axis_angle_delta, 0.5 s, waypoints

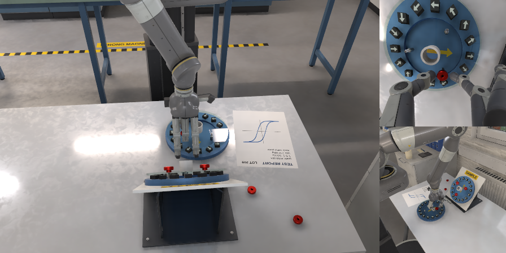R 363 -30 798, -1 0 -100, 99 -12 -1, 33, tips 0 -29 176, 30 118 162, 0 27 178, -30 117 163. Base. Camera 1176 -184 1600, -71 15 -69, 20 98 1

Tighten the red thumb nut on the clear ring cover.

position: -0.1 0.0 0.0; rotation: -0.01 0.00 1.00 50.9; gripper: 3.3; thumb: 0.0 0.1 0.0; index: 0.0 0.8 -0.6; middle: 0.0 0.0 0.0; ring: 0.0 0.6 -0.5
base: 0.0 0.0 0.0
